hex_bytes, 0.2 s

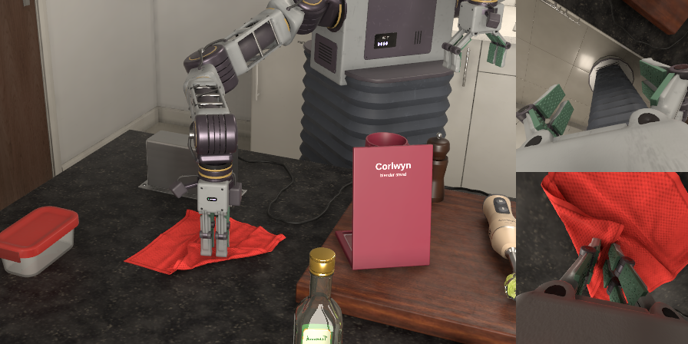R -69 740 1286, -1 100 0, 10 0 100, 17. L 506 491 1685, 0 100 0, -92 0 -39, 112. Camera 761, 1 41 91, 100 -2 0

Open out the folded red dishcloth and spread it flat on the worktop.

8057FA80C800800800DC8800800800800800800000
